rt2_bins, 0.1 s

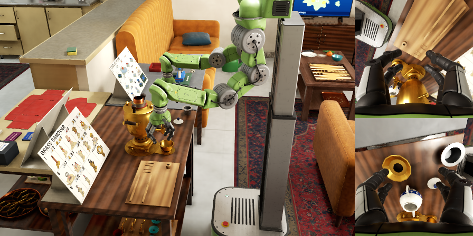R 544 -264 114, 0 0 -100, -99 12 0, 105, tips 18 -61 147, 18 60 147, -18 60 147, -18 -60 147. L 468 352 221, 6 -8 -100, 84 55 0, 50, tips 18 33 147, 18 -33 147, -18 -33 147, -18 33 147. Base. Camera 157 1730 1111, 14 -86 -49, -99 -15 -2

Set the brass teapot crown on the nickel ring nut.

0 128 128 128 128 128 128 42 128 128 128 128 128 128 128 128 128 128 128 128 128 128 128 128 128 128 155 128 128 128 128 128 128 128 128 128 128 128 128 138 129 128
